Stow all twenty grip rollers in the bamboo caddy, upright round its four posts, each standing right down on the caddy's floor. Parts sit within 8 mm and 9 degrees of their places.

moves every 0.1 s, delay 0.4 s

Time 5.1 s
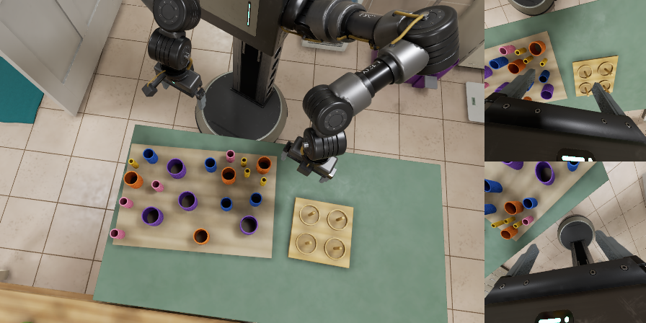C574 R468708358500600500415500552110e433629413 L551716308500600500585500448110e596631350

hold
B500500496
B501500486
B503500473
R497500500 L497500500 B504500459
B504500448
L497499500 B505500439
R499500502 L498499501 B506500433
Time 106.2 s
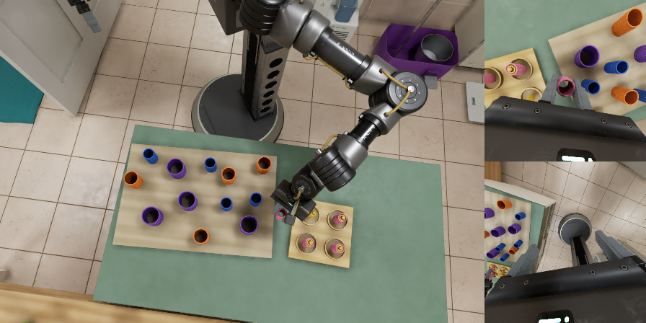C574 R411672397500600500459500591110e414593461 L540743279476592470421500562028e598669340

L524500503500496499500
L512500501500498499500
L504500500
hold
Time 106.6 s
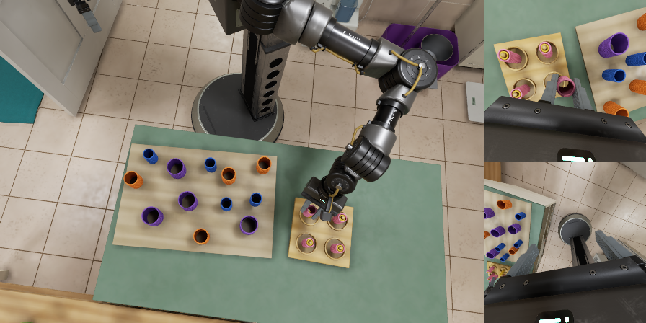C574 R412672397500600500459500591110e413593461 L561743281478592468416499555028e606669354

hold
L500509501
L500517501
L500519500
L500516500e498514501
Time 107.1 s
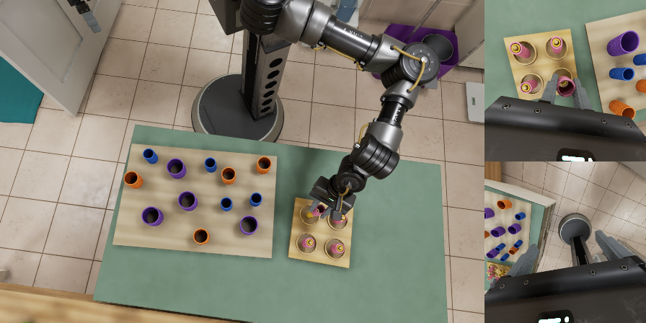C574 R411672397500600500459500591110e413593461 L566743281480592467415500552028e607668357

L499517500
L500520501
L500525500
L500529500
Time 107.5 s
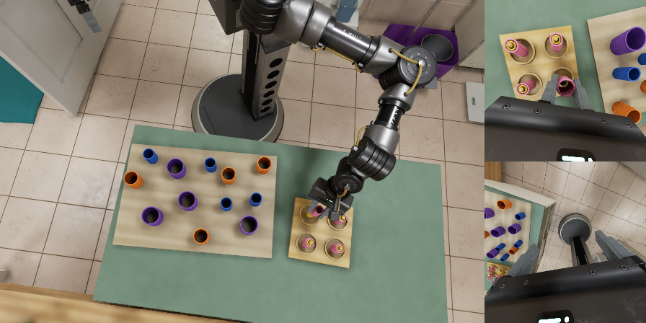C574 R411672397500600500459500591110e413593461 L566749281480592467415500552028e607670357

L500524500
L500516501
L500507501
hold
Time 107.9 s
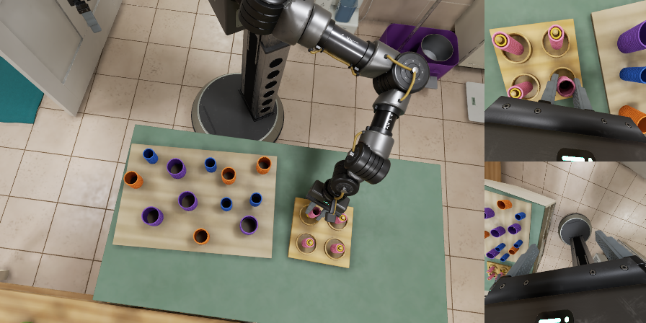C574 R411672397500600500459500591110e413593461 L566757281480592468415500552028e605676357

hold
L500500500
hold
L500500500500500500515
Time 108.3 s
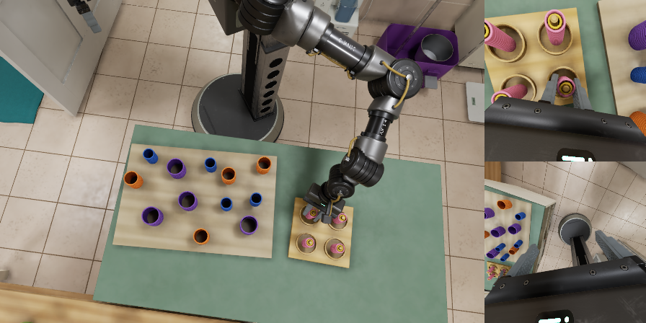C574 R411672397500600500459500591110e413593461 L566765281480592467415500552028e604680357

L500500500500500500512
hold
hold
hold
hold
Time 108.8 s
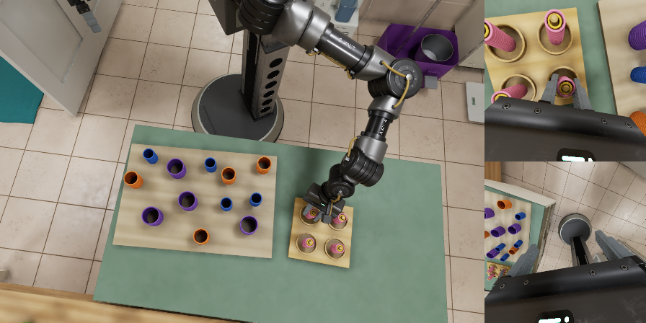C574 R411672397500600500459500591110e413593461 L566765281480592467415500552028e604680357

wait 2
L500491500e501499502
L500481500
L500472501
L498468501500500500514
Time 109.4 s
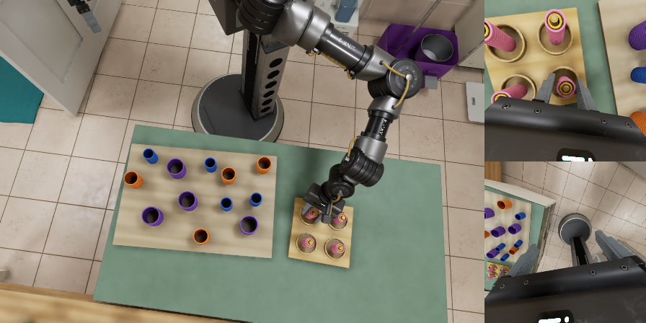C574 R411672397500600500459500591110e413593461 L566765281480592467415500552040e604680357

L489468503500504500500
L478473505500509500500
L469484508500515500500e498494492
L463494510500518500500
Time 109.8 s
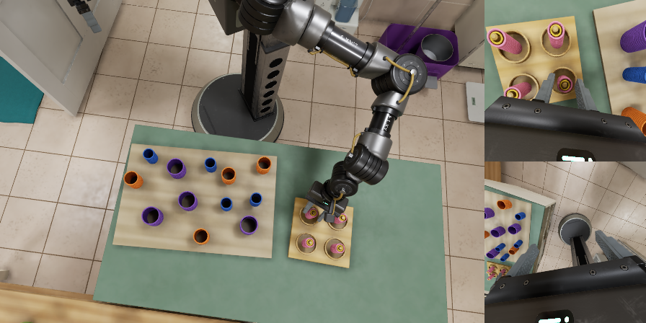C574 R411672397500600500459500591110e413593461 L566756281480592467415500552040e605677357

L460500510500519501500
L460502510500519501500
L461504510500519500500
L461505511500519500500
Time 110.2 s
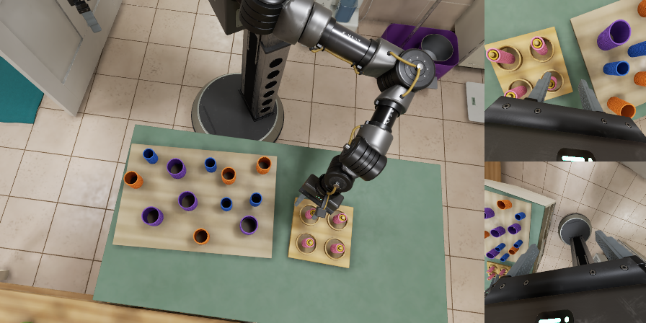C574 R411672397500600500459500591110e413593461 L556747284475592470423500564054e606671355

L461508511500519500500e488505479
L463510510500519501500e486506478
L466510510501519501500e486506479
L471510509501518500500
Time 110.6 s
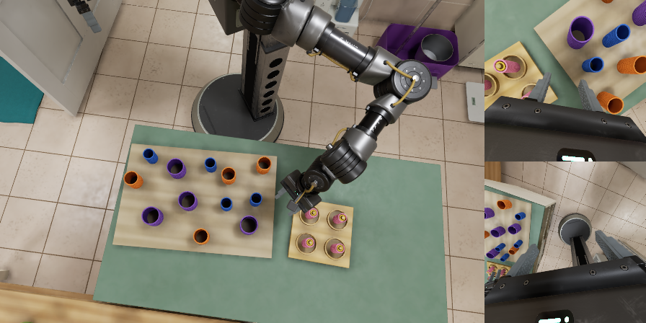C574 R411672397500600500459500591110e413593461 L540749288468592478444500583054e603671348

L478508507500516500500
L485506505500512500500
L492503503500507500500
hold
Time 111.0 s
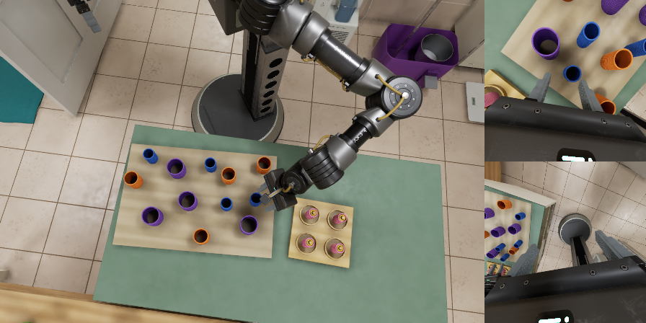C574 R411672397500600500459500591110e414593461 L525753292463592488468499595054e597673339

hold
hold
hold
L501513501
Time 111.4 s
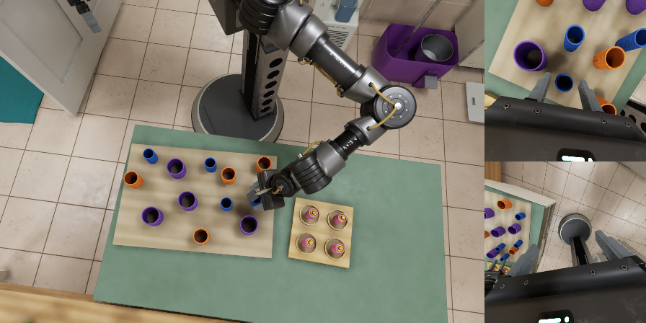C574 R411672397500600500459500591110e413593461 L519755294462592494483500598054e593672333

L501527502e498512501
L501530501e497515501
L500524500e497514501
L500514500e498507500
hold
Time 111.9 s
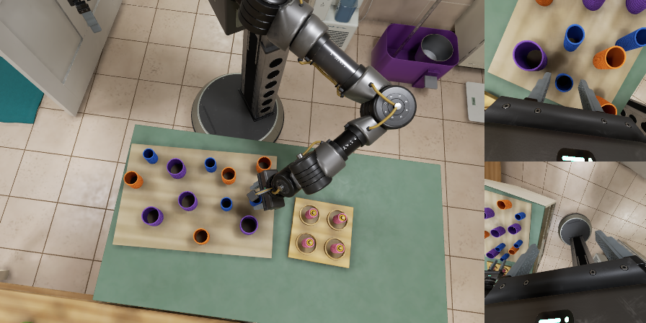C574 R411672397500600500459500591110e413593461 L520757294462592494482500598054e593673333

hold
L500499501500500500474
hold
hold
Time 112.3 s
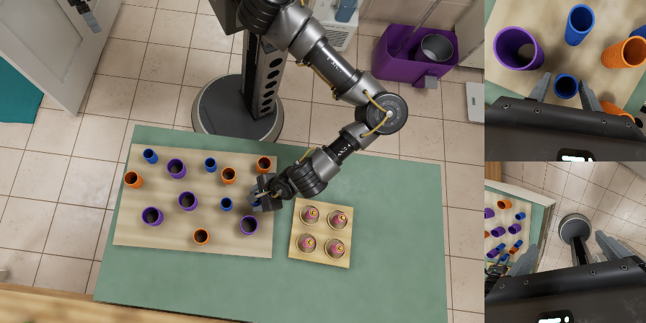C574 R411672397500600500459500591110e413593461 L520767294462592494482500598054e591678333

hold
hold
hold
L500491500
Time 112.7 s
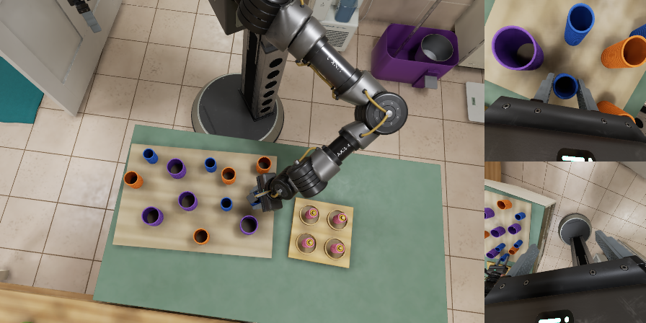C574 R411672397500600500459500591110e413593461 L520767295462592494482500598038e591678333

L500481500
L500472500
L500468500500499500500e506487503
L503465499500495500500e507489506
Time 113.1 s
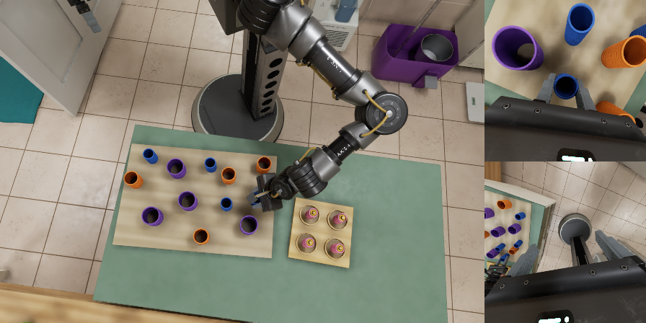C574 R411672397500600500459500591110e413593461 L520767295462592494482500598037e591678333

L507465496500490500500e508490508
L515470490500486500500e509490510
L524478485500482500500e510493513
L530487481500480500500e510498515
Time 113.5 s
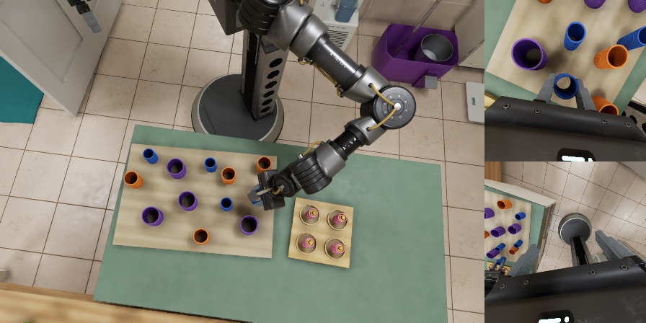C574 R411672397500600500459500591110e413593461 L520755294462592493481500598037e593673334

L533494479500480500500
L534498478500480500500
L535500478500480500500
L535501479500479499500e505502509
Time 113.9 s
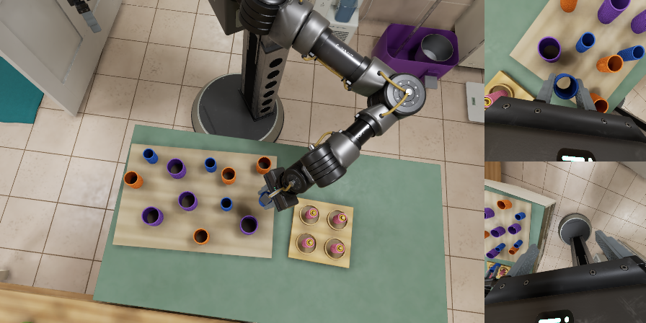C574 R411672397500600500459500591110e414593461 L527744290464592485460500592037e597669338

L535500479499479499500e504503508
L534500479499480499500e503502506
L535500479500480500500e502501504
L535501480500480500500e501501502
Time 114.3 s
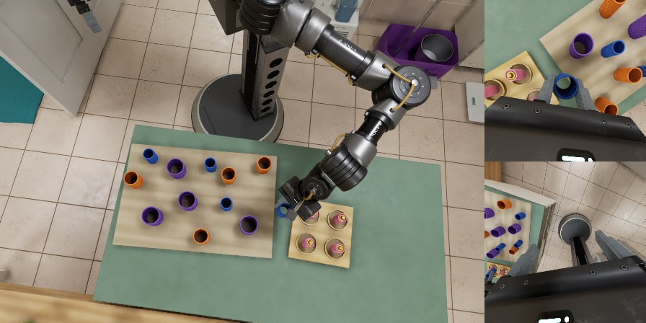C574 R411672397500600500459500591110e413593461 L542743280470592476436499577037e600669343

L535501480500480499500e500500500
L535501480500480499500e499499498
L535500480500480500500e498501497
L535500480499480499500
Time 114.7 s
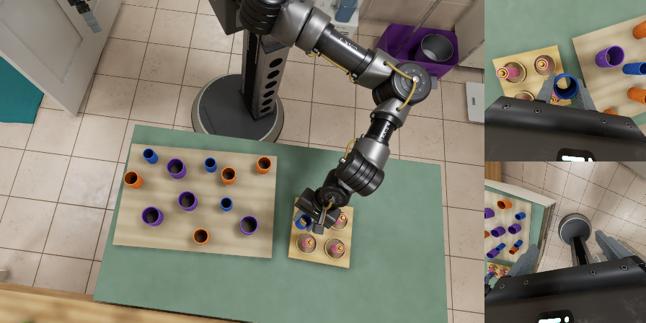C574 R411672397500600500459500591110e413593461 L556743272478592468416499555037e601670345

L534500480499480499500
L532500482500479499500
L529500484500480500500
L522500488500483499500
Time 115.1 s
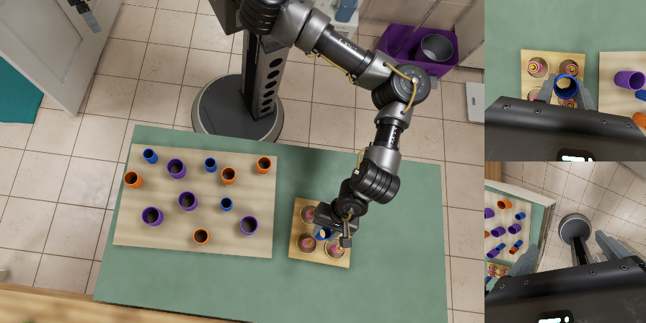C574 R411672397500600500459500591110e413593461 L570744263488592464404499529037e601670345

L515500492500487499500
L508499496499492500500
L503499499499497500500
hold
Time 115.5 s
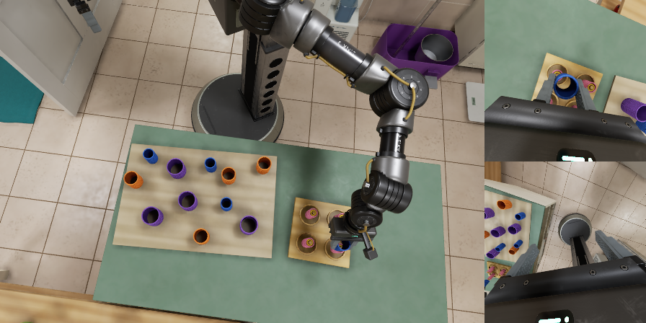C574 R411672397500600500459500591110e413593461 L583744256499592462400499501037e599669341

L499500501
hold
hold
L500508500e498507498
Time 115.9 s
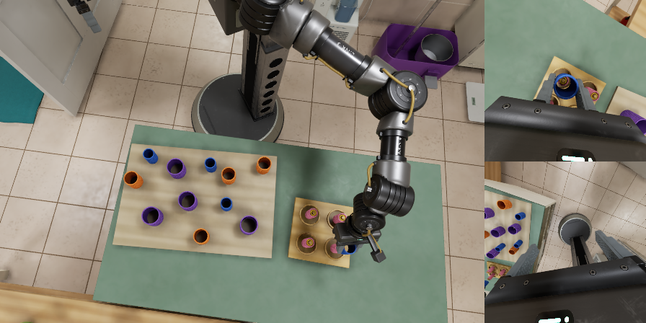C574 R411672397500600500459500591110e413593461 L586744254503592461400500491037e598669340

L500516500e497512498
L500517500
L500515500
L500517500
L500520501
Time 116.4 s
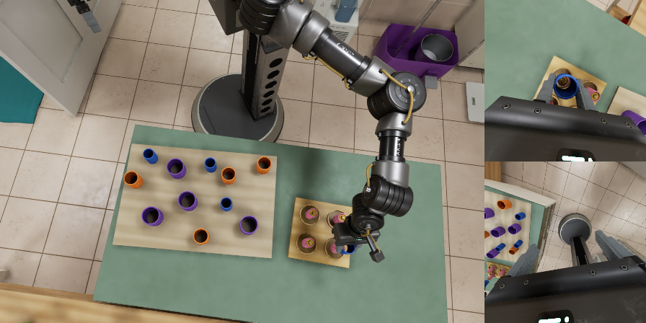C574 R411672397500600500459500591110e413593461 L586746254503592461400500491037e598670339

L500525500
L500529500
L499525500
L500516501e497510500
